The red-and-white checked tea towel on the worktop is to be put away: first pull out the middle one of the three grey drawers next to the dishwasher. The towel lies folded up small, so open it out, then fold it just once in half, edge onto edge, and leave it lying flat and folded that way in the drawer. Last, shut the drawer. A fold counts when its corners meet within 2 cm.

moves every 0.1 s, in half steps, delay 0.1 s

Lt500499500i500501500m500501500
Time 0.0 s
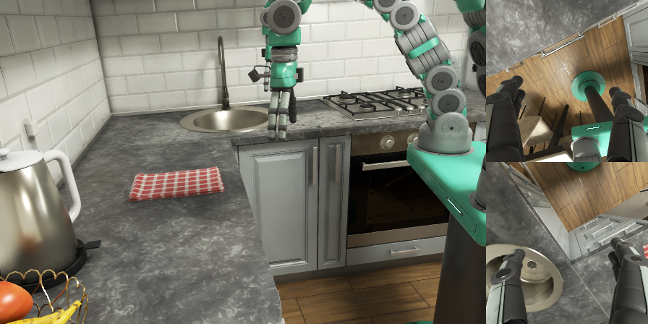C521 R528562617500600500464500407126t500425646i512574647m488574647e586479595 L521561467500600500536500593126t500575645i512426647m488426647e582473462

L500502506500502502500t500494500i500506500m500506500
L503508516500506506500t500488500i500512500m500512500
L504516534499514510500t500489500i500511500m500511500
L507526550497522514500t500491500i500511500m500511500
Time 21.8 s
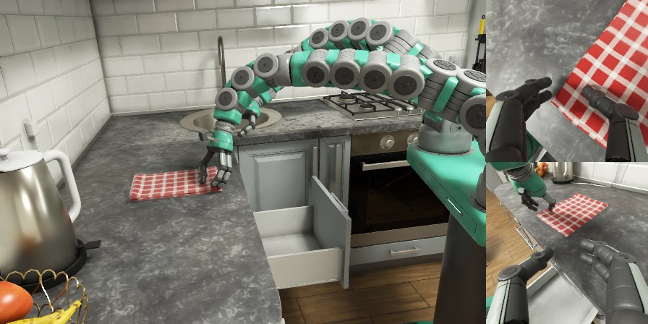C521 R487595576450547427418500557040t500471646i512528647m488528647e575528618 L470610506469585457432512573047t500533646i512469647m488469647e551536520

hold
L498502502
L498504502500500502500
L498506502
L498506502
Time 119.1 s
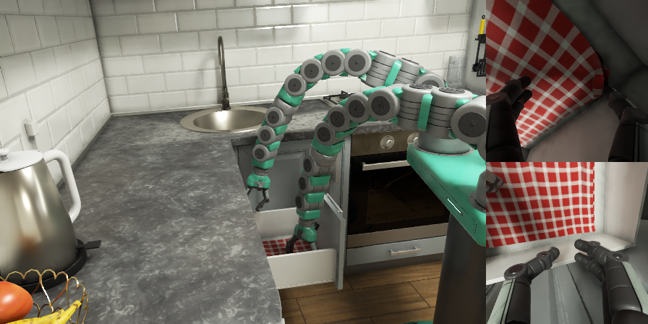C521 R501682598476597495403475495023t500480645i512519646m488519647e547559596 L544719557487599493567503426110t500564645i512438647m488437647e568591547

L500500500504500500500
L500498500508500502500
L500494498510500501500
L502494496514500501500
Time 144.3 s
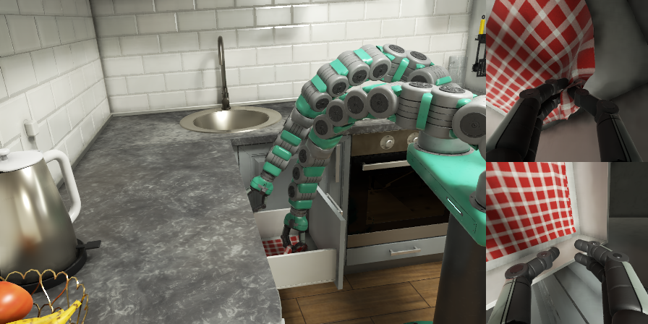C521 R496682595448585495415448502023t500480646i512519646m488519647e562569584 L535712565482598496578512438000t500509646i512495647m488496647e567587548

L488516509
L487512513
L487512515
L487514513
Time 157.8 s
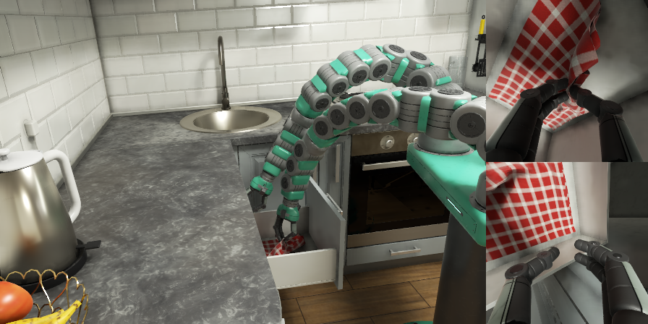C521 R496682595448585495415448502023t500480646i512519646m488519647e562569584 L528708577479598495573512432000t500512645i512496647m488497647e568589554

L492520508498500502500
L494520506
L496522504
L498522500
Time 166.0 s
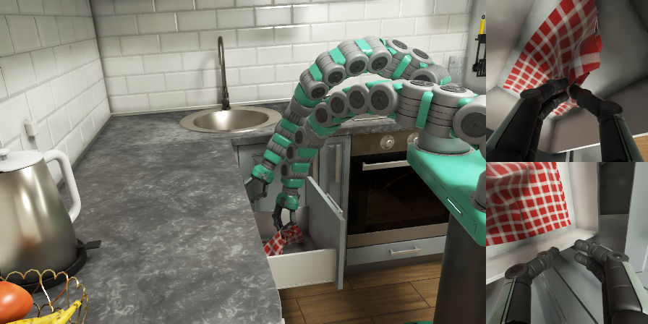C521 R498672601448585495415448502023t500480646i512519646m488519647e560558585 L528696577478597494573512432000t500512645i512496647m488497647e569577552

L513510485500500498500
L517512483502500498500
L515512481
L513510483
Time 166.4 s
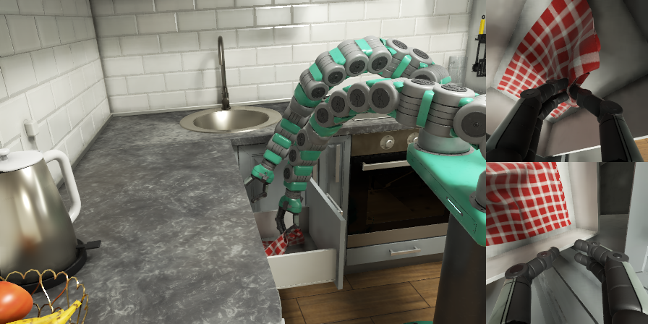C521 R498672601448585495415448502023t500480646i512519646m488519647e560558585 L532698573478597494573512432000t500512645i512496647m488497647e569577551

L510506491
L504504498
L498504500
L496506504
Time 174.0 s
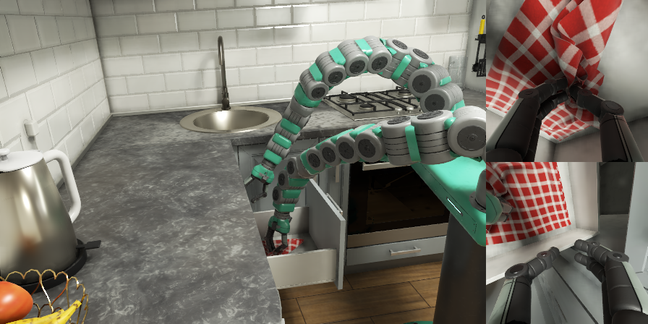C521 R498672601448585495415448502023t500480646i512519646m488519647e560558585 L520721577478597493573512432006t500514644i512491646m488491646e561609543

Lt500510501i500487500m500487500
Li500495500
hold
Lt500501500
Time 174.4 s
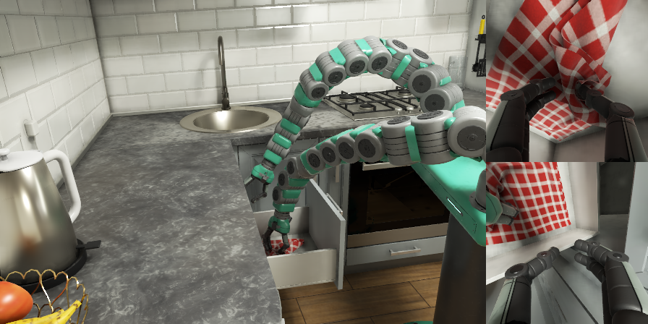C521 R498672601448585495415448502023t500480646i512519646m488519647e560558585 L520721577478597493573512432035t500527646i512474647m488475647e561609543

Lt500501500
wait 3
L502490498
L504478498
L506460494t500499500
L509444489
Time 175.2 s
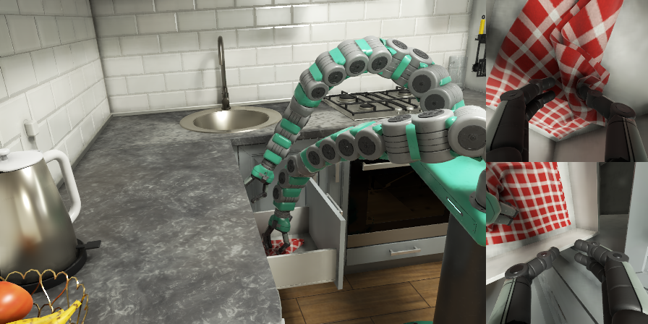C521 R498672601448585495415448502023t500480646i512519646m488519647e560558585 L520718577478597493573512432036t500527645i512474647m488474646e561606543

L515428481
L525428475
L517444477
L509468487
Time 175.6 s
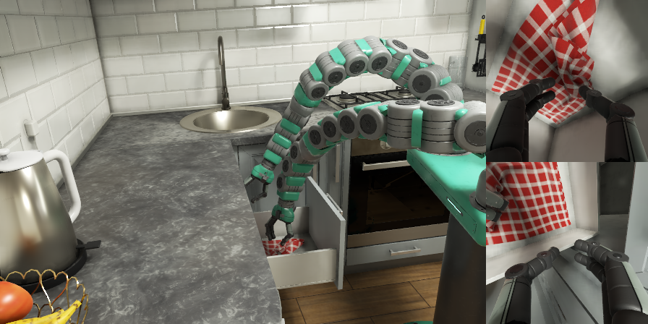C521 R498672601448585495415448502023t500480646i512519646m488519647e560558585 L524705573477597493572512432035t500527645i512474647m488474646e563589543

L505486490
L500488492e497498480
L502486494e496510458
L508484496e499508456
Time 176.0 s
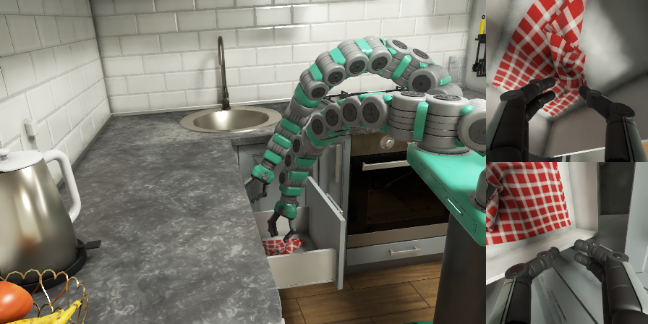C521 R498672601448585495415448502023t500480646i512519646m488519647e560558585 L525700570477597493573512432035t500527645i512474647m488474646e564584541

L512484493e504498472
L508484494e505492484
L507486490e503492484
R500500500 L508488492e503496480
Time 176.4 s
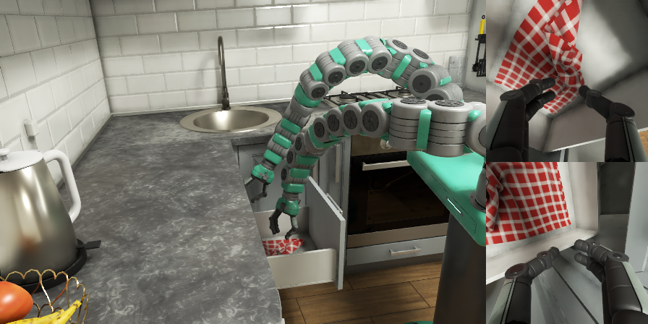C521 R498672601448585495415448502023t500480646i512519646m488519647e560558585 L527696569477597493573512432035t500527645i512474647m488474646e565583534

L507486490e503498476
L509478487e504496468
L509474487e506494466
L508484494e505496478
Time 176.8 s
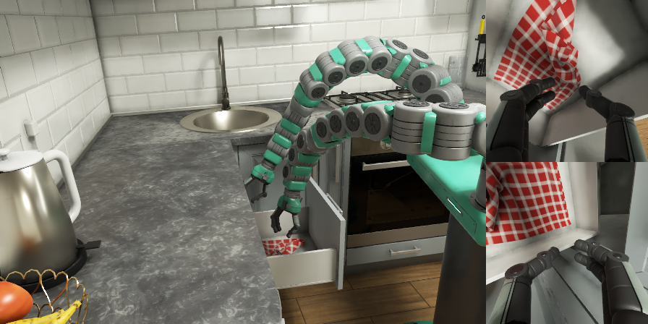C521 R498672601448585495415448502023t500480646i512519646m488519647e560559585 L529693566477597493573512432035t500527645i512474647m488474646e566582529

hold
hold
L500500500
L500500500t500504500i500497500m500497500
L500506502502500500500t500509500i500491500m500491500
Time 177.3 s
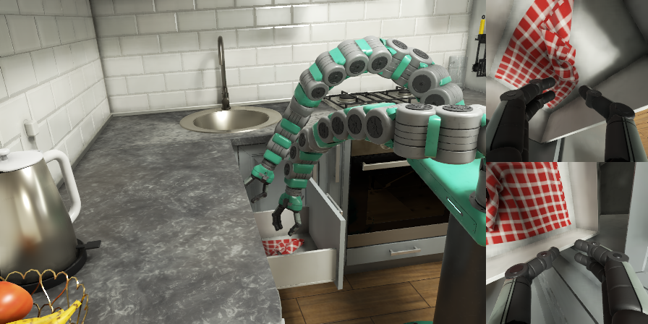C521 R498672601448585495415448502023t500480646i512519646m488519647e560558585 L530691566478597493573512432035t500527645i512474647m488474646e567582527

L500512502506500502500t500514500i500486500m500486500
L500520502508502502500t500516500i500483500m500483500
L500526506512502503500
L500530508514502503500m500493500e504508500
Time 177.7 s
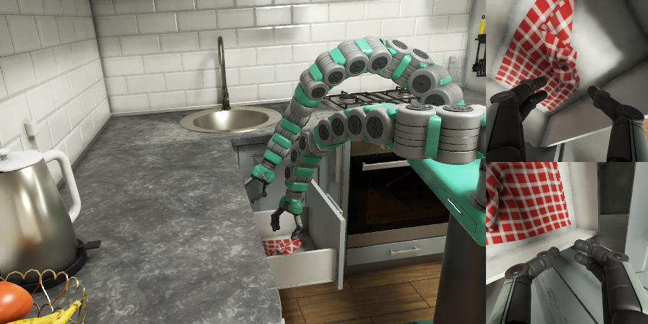C521 R498672601448585495415448502023t500480646i512519646m488519647e560559585 L530694566477597498572516432066t500542646i512459647m488459647e566583526

L500532506514502503500e504504508
L502534506514500503500e507504512
L500532506516500505500e505504516
L498532504516502505500e505504520
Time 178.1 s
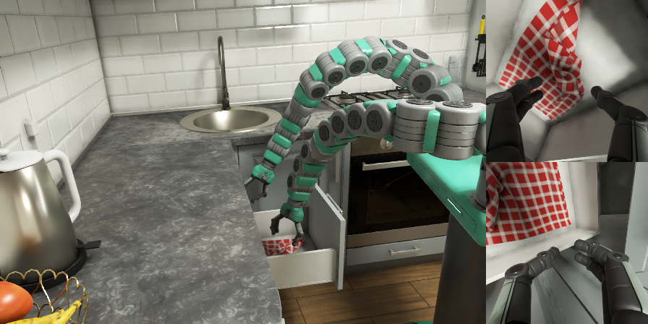C521 R498672601448585495415448502023t500480646i512519646m488519647e560559585 L530701568474596508571525434074t500546646i512455647m488455647e567585527

L496530508514502505500e501506524
L500532506514502503500e499514520
L502532508514502503500
L504534504512502503500
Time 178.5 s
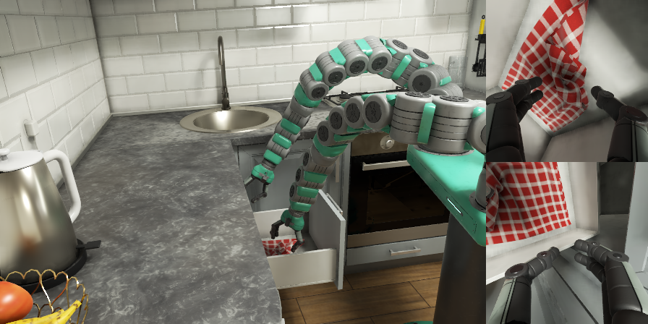C521 R498672601448585495415448502023t500480646i512519646m488519647e560559585 L530709570471594520569535437074t500546646i512455647m488455647e567588531

L500530506510500503500
R500500500 L496524506506500502500e488536473
L496524504504500500500e489528489
L494522506e490524495
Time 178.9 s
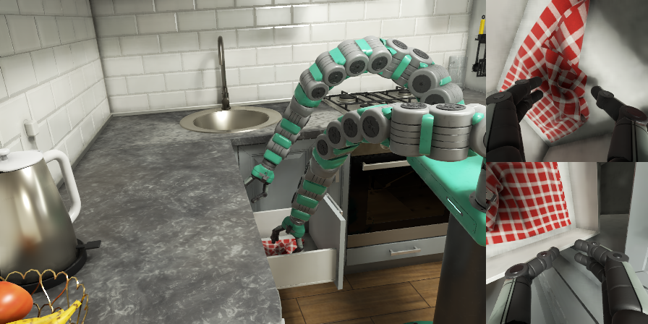C521 R498672601448585495415448502023t500480646i512519646m488519647e560559585 L530714571470592524569538438074t500546646i512455647m488455647e565595526

L492520504e492522496
L492520502e492520498
L496518504e494520500
L498514504e498516500
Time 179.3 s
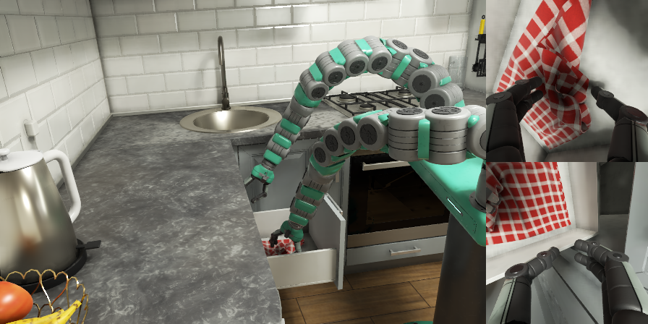C521 R498672601448585495415448502023t500480646i512519646m488519647e560559585 L528719572470592525569539438074t500546646i512455647m488455647e563601526

L498508502e498510498
L500504500e500506498
Le500502498
Lt500501500
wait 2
L498500502t500502500
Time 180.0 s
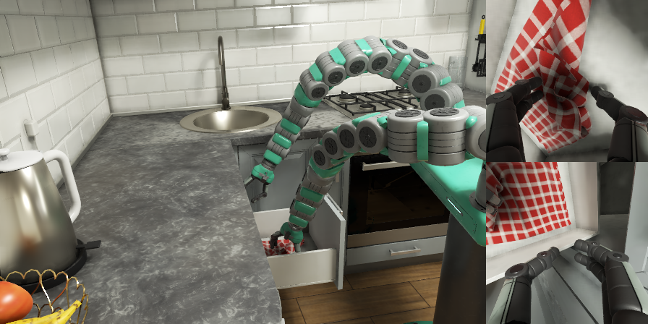C521 R498672601448585495415448502023t500480646i512519646m488519647e560559585 L528720572470592525569539438074t500546645i512455647m488455647e563602526

L496502504
L494502506
L492502508
L490502509
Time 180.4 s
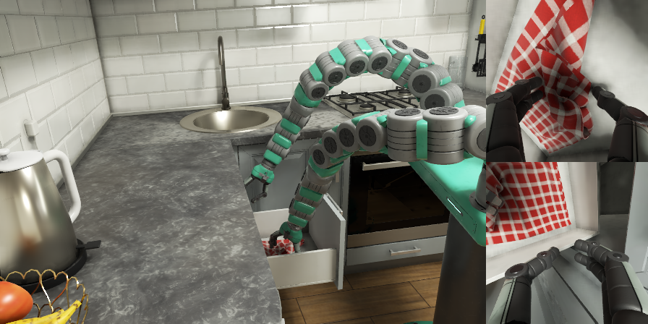C521 R498672601448585495415448502023t500480646i512519646m488519647e560559585 L527720573470592525569538438076t500548645i512455647m488455647e562601527

L488502509500500502500
L490502509
L490500509t500499501
L490498509
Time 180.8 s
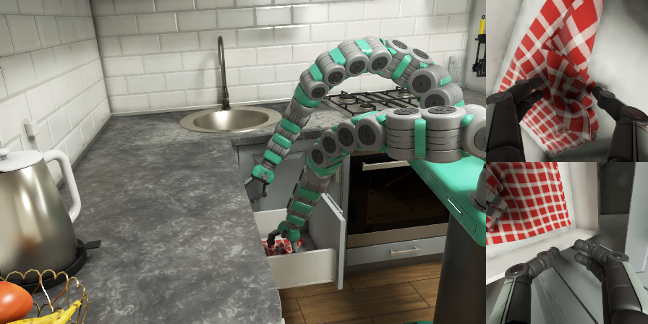C521 R498672601448585495415448502023t500480646i512519646m488519647e560559585 L525720575470592525568539438076t500548645i512455647m488455647e561602529

L492494506t500499500
L494488504
L494486504
L496486504
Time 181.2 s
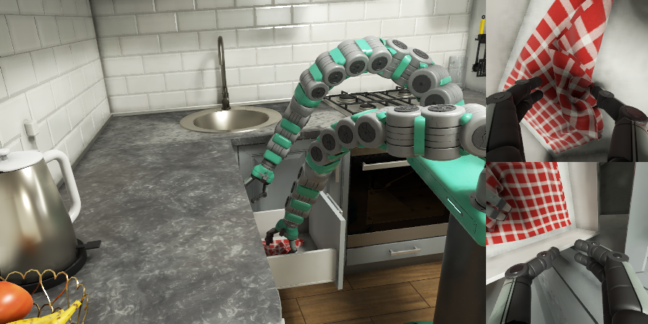C521 R498672601448585495415448502023t500480646i512519646m488519647e560559585 L524718576470592525568539438075t500547646i512455647m488455647e561600530

L496486504
L496484504
L494482504
L496482504
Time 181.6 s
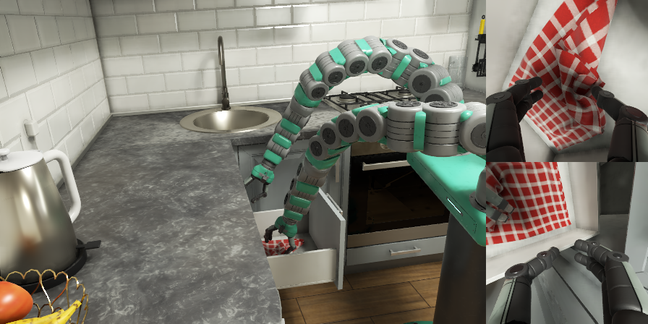C521 R498672601448585495415448502023t500480646i512519646m488519647e560559585 L523715577470592525568539438075t500547646i512455647m488455647e561596533

L496486502
L498492500
L502496502
L502498500
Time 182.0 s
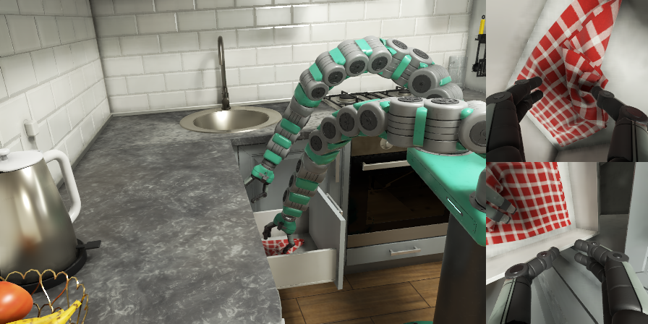C521 R498672601448585495415448502023t500480646i512519646m488519647e560559585 L522713577470592525568539438075t500547646i512455647m488455647e562593534

hold
hold
hold
L504500498
L508502494
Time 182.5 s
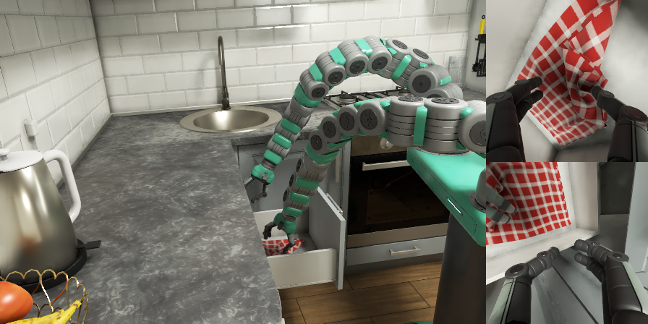C521 R498672601448585495415448502023t500480646i512519646m488519647e560559585 L523712577470592525568539438075t500547646i512455647m488455647e562593534

L513502487
L517502483
L519504481
L519506483
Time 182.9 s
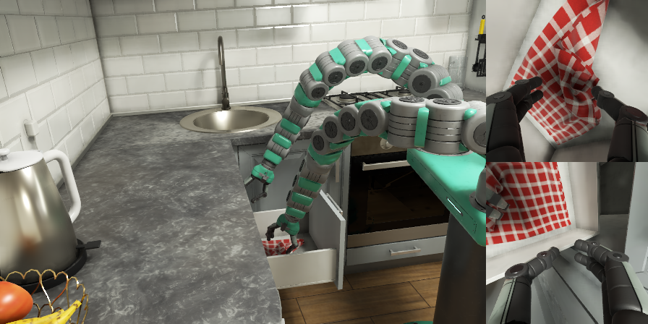C521 R498672601448585495415448502023t500480646i512519646m488519647e560559585 L526713574469592525568539438075t500547646i512455647m488455647e563593532

L515510487
L512516493
L506520498
L502522500
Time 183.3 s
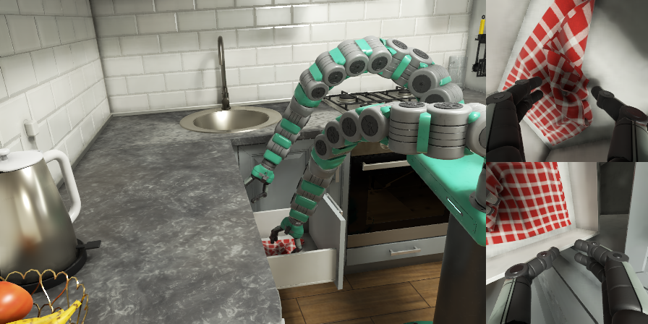C521 R498672601448585495415448502023t500480646i512519646m488519647e560559585 L529716572470592525568539438075t500547646i512455647m488455647e565595528

L500520502
L500518504
L500514502
L500510502
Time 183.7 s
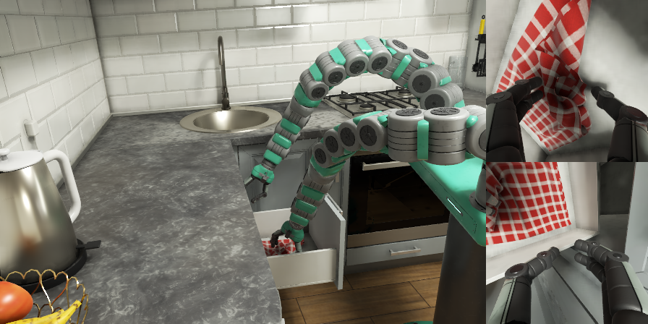C521 R498672601448585495415448502023t500480646i512519646m488519647e560559585 L529720573470592524568539438075t500547646i512455647m488455647e564601526

hold
hold
L498502502502496500500t500503500i500497500m500497500
L498502504502488498500t500507500i500495500m500495500
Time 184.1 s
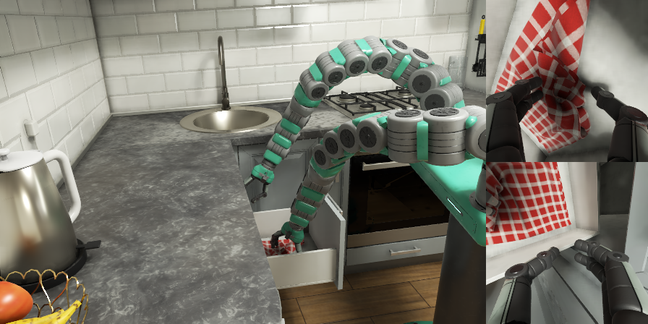C521 R498672601448585495415448502023t500480646i512519646m488519647e560559585 L529720572470592524569539438074t500546645i512455647m488455647e563602526

L498500506504480496500t500508500
L498498508506472496500t500508500e503502510
L498498508506468494500t500506500e505502510
L498498508506466494500e504506508
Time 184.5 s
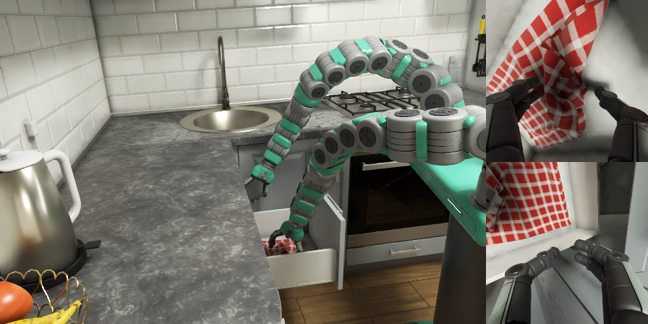C521 R498672601448585495415448502023t500480646i512519646m488519647e560559585 L529720574469593522579538452085t500553645i512450647m488450647e564601528

L496500508504464496500e505506512
L495500510504466498500e507504522
L495502512504468498500e507508520
L493504510502472500500t500499500e505510520
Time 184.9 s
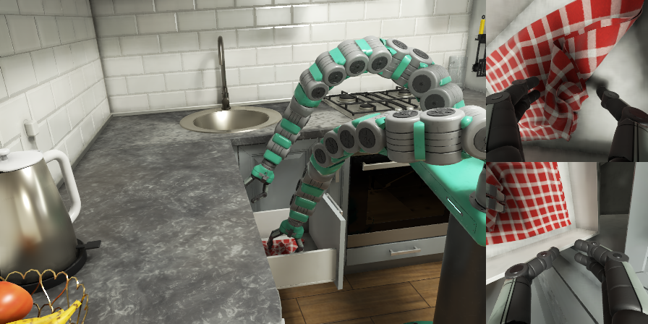C521 R498672601448585495415448502023t500480646i512519646m488519647e560559585 L528720575468593517590536474088t500555645i512450647m488450647e565602531

L492504506500482500500e503508520
L490504505500490502500t500498501e501506516
L486504503
L486504503t500496501
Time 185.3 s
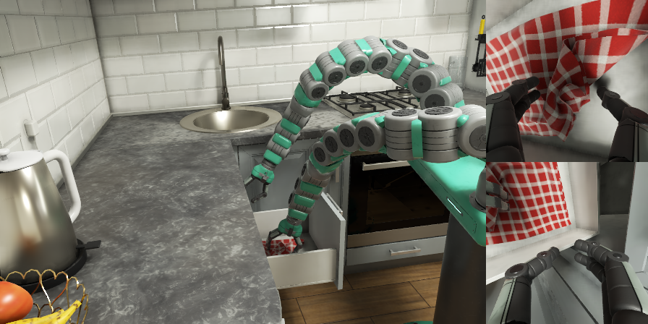C521 R498672601448585495415448502023t500480646i512519646m488519647e560559585 L526720576467594513593534485088t500555645i512450647m488450647e565602535

L486504501
L486504501t500495500
L488504499t500495500
L492504498
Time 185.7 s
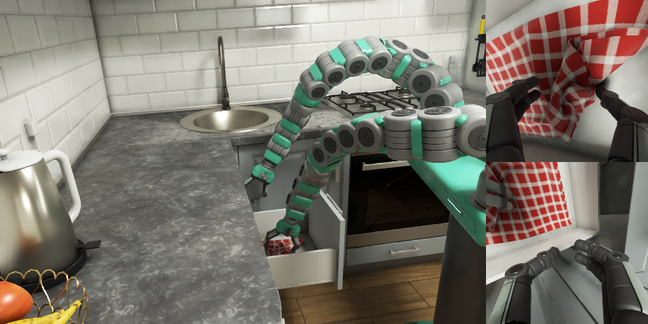C521 R498672601448585495415448502023t500480646i512519646m488519647e560559585 L524720576467594513593535486085t500552645i512450647m488450647e564603535

hold
hold
L496502500
L494504500
L492504498
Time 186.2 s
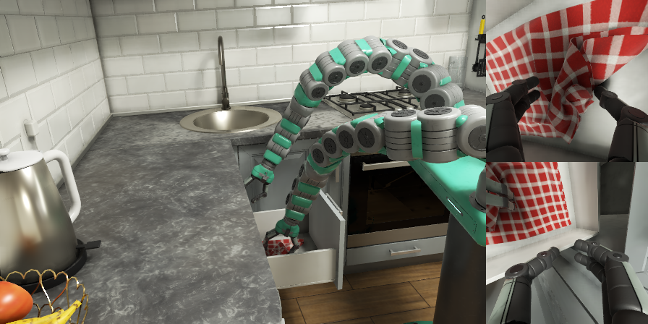C521 R498672601448585495415448502023t500480646i512519646m488519647e560559585 L523720576466593513593535486083t500550645i512450647m488450647e563603535

L490504497t500500501
L488504497
L488502497
L488502499
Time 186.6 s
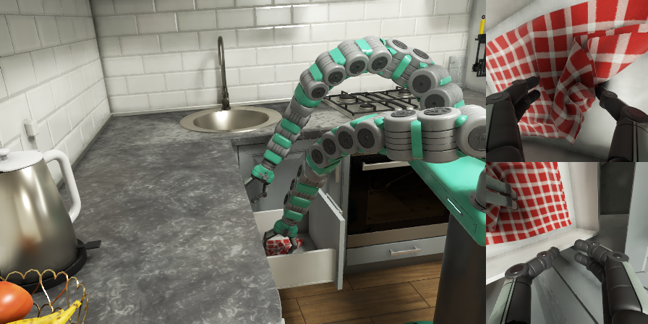C521 R498672601448585495415448502023t500480646i512519646m488519647e560559585 L522720576467593513593535486084t500551646i512450647m488450647e562603535

L490498499t500499500
L490496499
L490492499t500500499
L492490500
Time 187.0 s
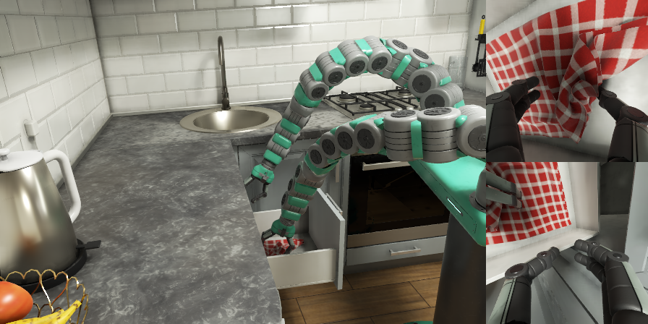C521 R498672601448585495415448502023t500480646i512519646m488519647e560559585 L519720575466593513592535486083t500551646i512450647m488450647e561603534

L492488500t500501500
L492488500
L492488500
L492488500
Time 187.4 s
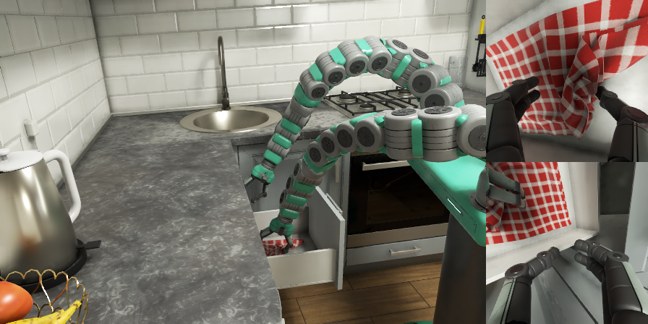C521 R498672601448585495415448502023t500480646i512519646m488519647e560559585 L517717575466593513592536485085t500552646i512450647m488450647e560601534

L494490500
L496492500
L496494500
hold
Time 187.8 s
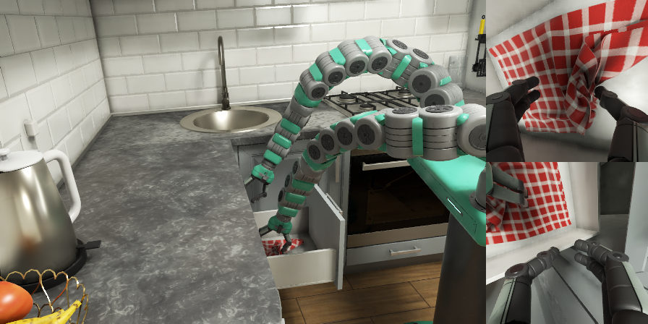C521 R498672601448585495415448502023t500480646i512519646m488519647e560559585 L516715575466593513592536485085t500552646i512450647m488450647e560600534

hold
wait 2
L504504502t500494500i500505500m500505500
L506508502t500488500i500511500m500511500
L508510500500498500500t500489500i500512500m500512500
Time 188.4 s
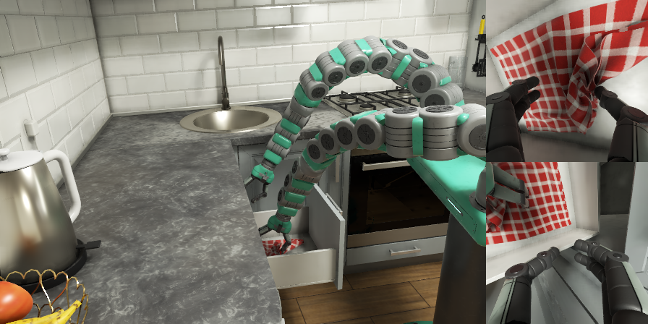C521 R498672601448585495415448502023t500480646i512519646m488519647e560559585 L516715575466593513592536485082t500550646i512451647m488451647e560600534

L508510500t500492500i500512500m500512500
L508510502500498500500i500512500m500512500
L508508504t500493500i500505500m500505500
L506506506500498500500t500495500i500505500m500505500
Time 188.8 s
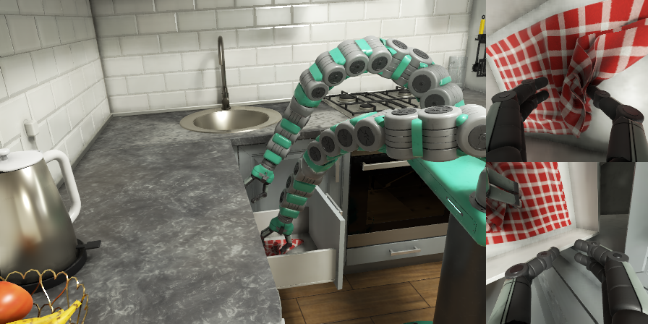C521 R498672601448585495415448502023t500480646i512519646m488519647e560559585 L518717576466593513592536487057t500539646i512465647m488466647e561602534

L506504508t500495500i500503500m500503500
L506504508500498500500t500495500
L506502508500498500500t500496499i500503499m500503499
L507502510500498500500t500498500i500501500m500501500
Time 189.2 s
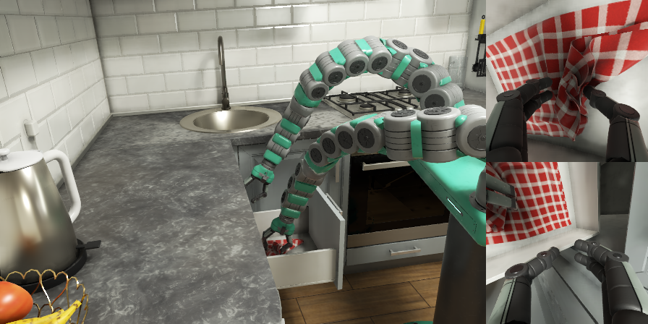C521 R498672601448585495415448502023t500480646i512519646m488519647e560559585 L519718577466593512593536488046t500533646i512470647m488470647e562603535

L507504510500498500500t500499500
L506504508500498500500
L506504506500498500500
L504502506
